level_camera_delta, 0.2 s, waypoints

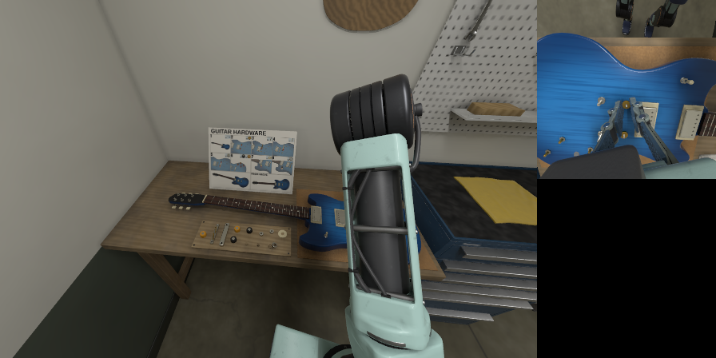R 333 617 426, -1 100 0, -99 -1 -17, 16. Base. Head 15 42. Camera 687, 0 67 74, 100 0 0

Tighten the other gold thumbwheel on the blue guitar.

R500500500500499500505 B500500500
